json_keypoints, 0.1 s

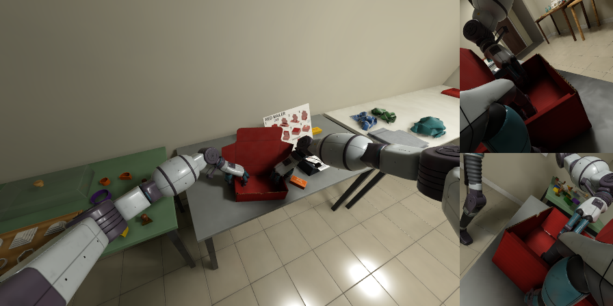R 696 -280 809, 1 3 -100, -28 96 3, 3, tips 25 43 154, 31 69 153, 8 64 146. L 676 -43 816, 1 -13 -99, -7 99 -13, 39, tips 22 -29 153, 30 -87 154, 6 -88 154. Base. Head 0 42. Camera 157 -1 1516, 74 0 -67, 0 -100 0
{"right": {"points": [695.3, -283.9, 929.3, 699.3, -290.9, 809.0, 692.8, -268.6, 809.8], "thumb": [25.2, 42.9, 154.0], "index": [30.6, 68.6, 153.5], "middle": [8.4, 64.4, 146.2]}, "left": {"points": [674.3, -27.3, 934.8, 673.7, -13.5, 812.1, 677.7, -71.5, 819.6], "thumb": [21.5, -28.7, 152.7], "index": [30.1, -87.2, 154.0], "middle": [5.5, -88.1, 154.5]}, "base": [0.0, 0.0, 0.000], "head": [-0.002, 0.735]}

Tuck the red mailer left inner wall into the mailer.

{"right": {"points": [695.4, -283.8, 929.2, 699.1, -289.0, 808.9, 693.4, -269.8, 809.6], "thumb": [23.7, 65.7, 145.8], "index": [29.9, 58.2, 149.4], "middle": [7.4, 55.2, 140.4]}, "left": {"points": [674.3, -21.0, 930.8, 673.8, -8.9, 808.2, 677.6, -64.3, 815.5], "thumb": [21.4, -31.0, 152.8], "index": [30.1, -86.8, 154.0], "middle": [5.5, -87.2, 154.4]}, "base": [0.1, 0.1, 0.000]}
